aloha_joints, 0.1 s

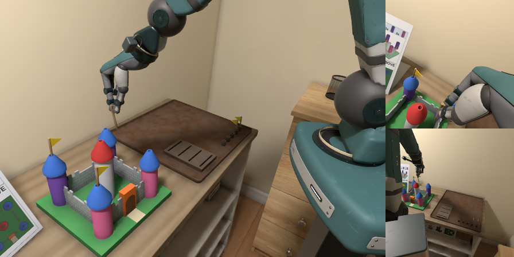R joints 14 15 120 11 25, 567 -97 274, 7 24 -97, 83 -55 -8, 0, tips 15 38 125, 17 51 125, 7 44 69. Torso joints 741. Base. Camera 402 454 557, -4 -86 -51, -100 -1 9
[0.242, 0.260, 2.086, 0.189, 0.430, 0.00, 0.015, 0.038, 0.125, 0.017, 0.051, 0.125, 0.007, 0.044, 0.069, 0.741, 0.000, 0.000, 0.000]

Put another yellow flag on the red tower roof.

[0.201, 0.288, 2.113, 0.049, 0.595, 0.00, 0.017, 0.043, 0.124, 0.017, 0.050, 0.125, 0.007, 0.043, 0.069, 0.741, 0.000, 0.000, 0.000]
